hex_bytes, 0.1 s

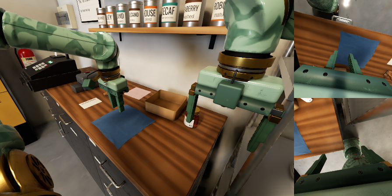R 149 183 196, 0 100 0, 74 0 -67, 110. L -112 257 395, 6 100 7, -74 0 67, 34. Camera 1340, 0 49 87, 100 0 0

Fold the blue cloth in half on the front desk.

8027FF8008008008000007207D888C8177B381CB05
